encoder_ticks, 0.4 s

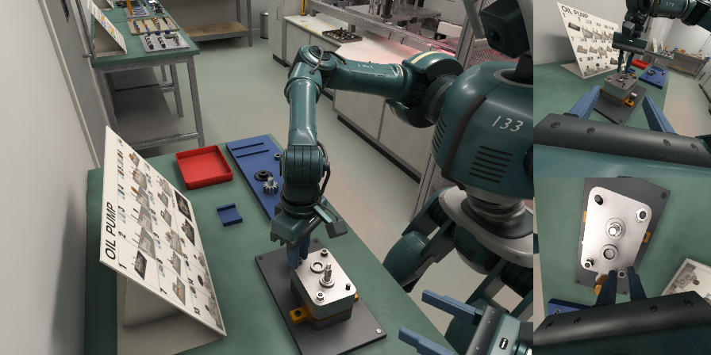R joints 107 6 -109 75 -69 78 124, 497 12 103, 0 0 -100, 87 49 1, 20. L joints 61 92 -86 123 8 32 -119, 395 220 138, 45 -88 -13, -89 -45 -1, 75. Torso joints 368. Base. Camera 725 446 631, -29 -76 -57, -93 37 -2
3260,2121,804,2904,1259,2934,3461,20,2744,3094,1066,3444,2137,2409,691,75,368,0,0,2048

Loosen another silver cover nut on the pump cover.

3260,2121,804,2904,1259,2934,3461,6,2744,3094,1066,3444,2137,2409,691,75,368,0,0,2048
